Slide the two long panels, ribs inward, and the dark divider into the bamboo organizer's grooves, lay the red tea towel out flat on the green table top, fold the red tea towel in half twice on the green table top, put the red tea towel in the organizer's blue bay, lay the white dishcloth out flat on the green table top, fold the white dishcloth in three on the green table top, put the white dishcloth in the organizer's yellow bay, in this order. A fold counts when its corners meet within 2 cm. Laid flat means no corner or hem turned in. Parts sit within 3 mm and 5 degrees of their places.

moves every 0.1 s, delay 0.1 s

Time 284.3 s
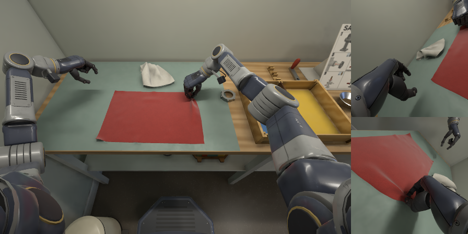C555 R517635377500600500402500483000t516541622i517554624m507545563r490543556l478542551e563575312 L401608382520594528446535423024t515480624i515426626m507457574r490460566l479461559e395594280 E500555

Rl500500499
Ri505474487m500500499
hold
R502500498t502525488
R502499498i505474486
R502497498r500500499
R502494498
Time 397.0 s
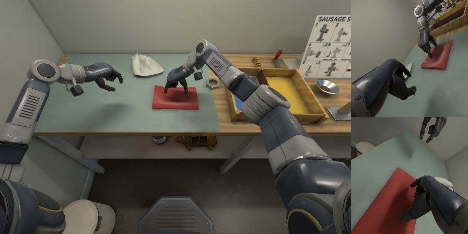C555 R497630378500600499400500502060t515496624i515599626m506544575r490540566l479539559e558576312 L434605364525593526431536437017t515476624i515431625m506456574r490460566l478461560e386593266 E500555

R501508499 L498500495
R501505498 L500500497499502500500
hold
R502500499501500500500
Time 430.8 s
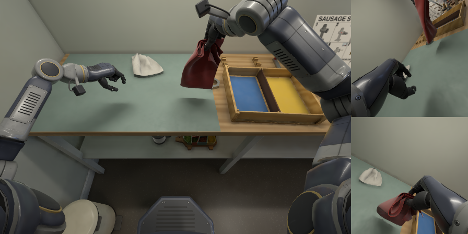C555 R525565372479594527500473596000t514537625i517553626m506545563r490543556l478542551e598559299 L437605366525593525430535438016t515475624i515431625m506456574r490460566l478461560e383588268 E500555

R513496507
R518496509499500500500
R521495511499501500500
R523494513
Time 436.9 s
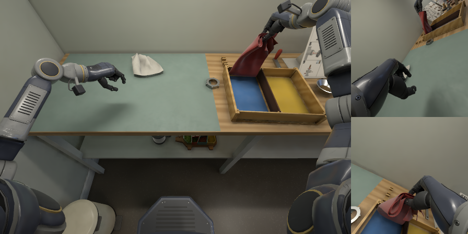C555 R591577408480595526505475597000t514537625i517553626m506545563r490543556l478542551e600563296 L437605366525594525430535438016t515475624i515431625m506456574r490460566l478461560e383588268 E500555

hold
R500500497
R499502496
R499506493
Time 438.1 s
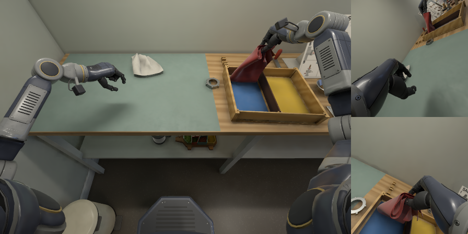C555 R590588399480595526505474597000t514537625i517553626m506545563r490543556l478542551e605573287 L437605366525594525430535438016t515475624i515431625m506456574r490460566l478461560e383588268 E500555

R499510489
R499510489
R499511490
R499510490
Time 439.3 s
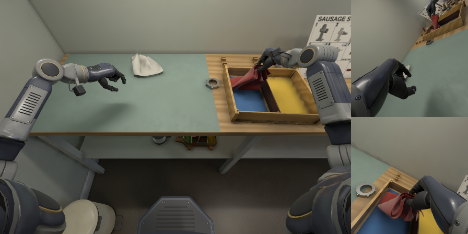C555 R590602387480595526505475597000t514537625i517553626m506545563r490543556l478542551e608586275 L437606366525594525430535438016t515475624i515431625m506456574r490460566l478461560e383588268 E500555

R499510490
R500510490
R499510491
R499509491499500500500
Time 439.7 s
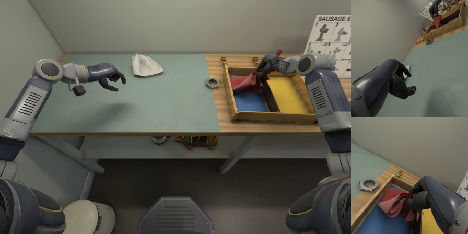C555 R589607383480595525505475597000t514537625i517553626m506545563r490543556l478542551e608590271 L437606366525594525430535438016t515475624i515431625m506456574r490460566l478461560e383588268 E500555

R499509491
R500507493
R500505495
hold
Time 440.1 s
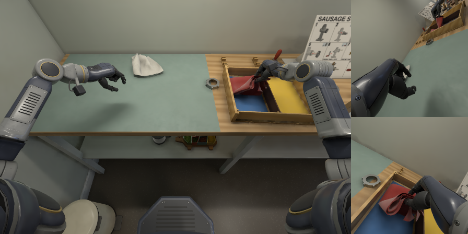C555 R589611380480595524505476597000t514537625i517553626m506545563r490543556l478542551e608592268 L437606366525594525430535438016t515475624i515431625m506456574r490460566l478461560e383588268 E500555

hold
hold
hold
hold
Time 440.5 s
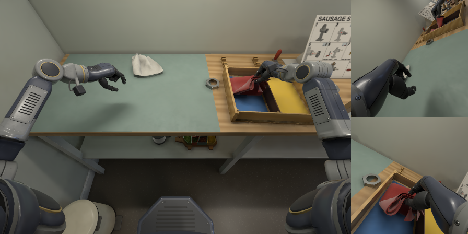C555 R589611380480595524505476597000t514537625i517553626m506545563r490543556l478542551e608592268 L437606366525594525430535438016t515475624i515431625m506456574r490460566l478461560e383588268 E500555

hold
hold
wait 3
R500500498
R500501497499500500500
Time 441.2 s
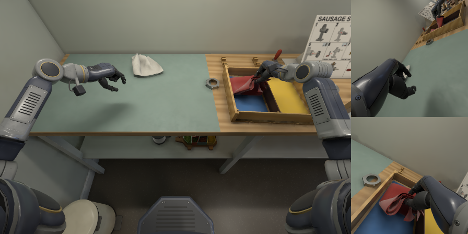C555 R589611380480595524505476597000t514537625i517553626m506545563r490543556l478542551e608592268 L437606366525594525430535438016t515475624i515431625m506456574r490460566l478461560e383588268 E500555

R500503495497500500500
R500505494496500499500
R499506493495500499500
R499506492495500499500
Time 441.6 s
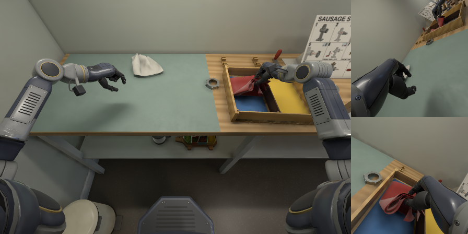C555 R589613378481596519505482598000t514537625i517553626m506545563r490543556l478542551e608592268 L437606366525594525430535438016t515475624i515431625m506456574r490460566l478461560e383588268 E500555

R499506492495500499500
R500505493495500500500
R499505493495500500500
R499505493495500499500
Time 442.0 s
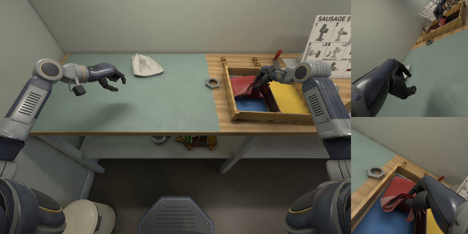C555 R589616375482598512505488599000t514537625i517553626m506545563r490543556l478542551e608591268 L437606366525594525430535438016t515475624i515431625m506456574r490460566l478461560e383588268 E500555

R499505493495500499500e503494502
R499504493495500499500
R500504493495500499500
R499504494495500499500
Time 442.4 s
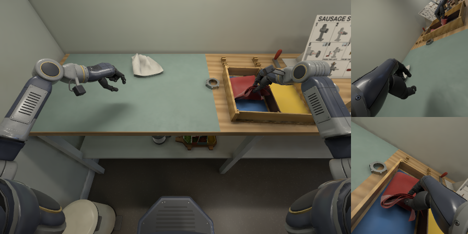C555 R589618372483598505505496600000t514537625i517553626m506545563r490543556l478542551e609589269 L437606366525594525430535438016t515475624i515431625m506456574r490460566l478461560e383588268 E500555

R499505495495500499500
R499504495496500499500
R500504494496500499500
R500504494496500499500
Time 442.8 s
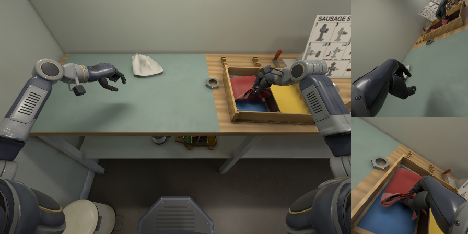C555 R589620370485599498505503600000t514537625i517553626m506545563r490543556l478542551e609588270 L437606366525594525430535438016t515475624i515431625m506456574r490460566l478461560e383588268 E500555

R500503496497500499500
R500502497498500500500
R500501498
hold
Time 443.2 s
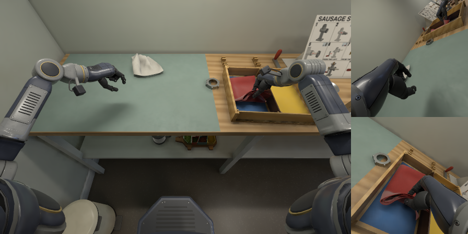C555 R589622368485599494505507600000t514537625i517553626m506545563r490543556l478542551e609588270 L437606366525594525430535438016t515475624i515431625m506456574r490460566l478461560e383588268 E500555

hold
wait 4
R500500498
R499500497
R499502495501500500500
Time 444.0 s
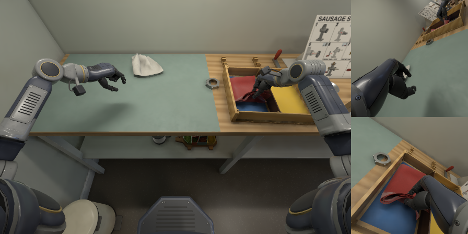C555 R589622368485599494505507600000t514537625i517553626m506545563r490543556l478542551e609588270 L437606366525594525430535438016t515475624i515431625m506456574r490460566l478461560e383588268 E500555

R500503494502500500500
R500504493503500500500
R499504493
R499504493502500500500
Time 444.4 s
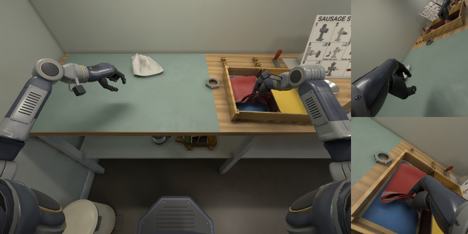C555 R589624366485599497505504600000t514537625i517553626m506545563r490543556l478542551e609591266 L437606366525594525430535438016t515475624i515431625m506456574r490460566l478461560e383588268 E500555

R499504494502500500500
R499503494503500500500
R499503493503500499500
R500504493503500499500
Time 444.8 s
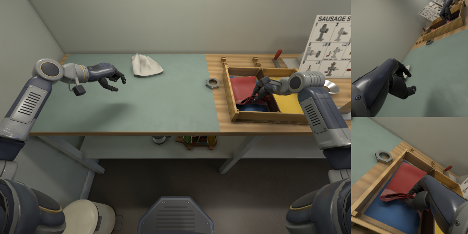C555 R588626363486599501505499600000t514537625i517553626m506545563r490543556l478542551e609595262 L437606366525594525430535438016t515475624i515431625m506456574r490460566l478461560e383588268 E500555

R500504493504500500500
R500504493505500500500
R500503493505500500500
R500503494504500500500
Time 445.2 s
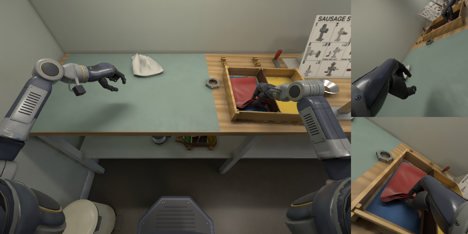C555 R588628361486599508505492600000t514537625i517553626m506545563r490543556l478542551e607599256 L437606366525594525430535438016t515475624i515431625m506456574r490460566l478461560e383588268 E500555

R500502494504500500500e498505490
R500501495503500500500
R500501497502500500500
hold
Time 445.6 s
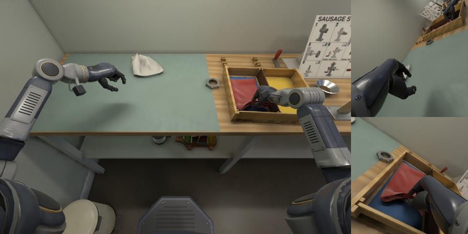C555 R588629360486598512506488599000t514537625i517553626m506545563r490543556l478542551e606601252 L437606366525594525430535438016t515475624i515431625m506456574r490460566l478461560e383588268 E500555

hold
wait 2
R499499500t505536482i507466481
R499499501t504529487i505474487m500499503r500499502l500499501
R500498502t502510496i501494497m500499506r500498506l501499503
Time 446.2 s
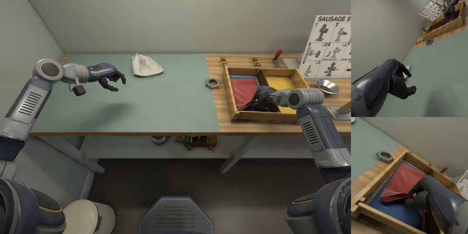C555 R588629360486598512506488599000t514537625i516553626m506545563r490543556l478542551e606601253 L437606366525594525430535438016t515475624i515431625m506456574r490460566l478461560e383588268 E500555

R501498503t501502499i500501499m500498508l501497506
R500498502499500500500t501491499i499511499m500499508r500499507l501498507
R500497500497500500500t501497499i499505499m500500506
R500497497494500500500t501490499i499511499m500500502r500499503
